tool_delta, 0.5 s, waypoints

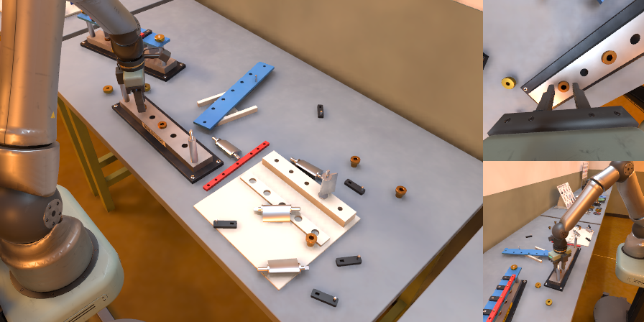R -281 730 931, 1 100 0, 18 0 -98, 36. Camera 782, 0 72 70, 100 1 0

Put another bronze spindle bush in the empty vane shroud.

R517524402500500500504
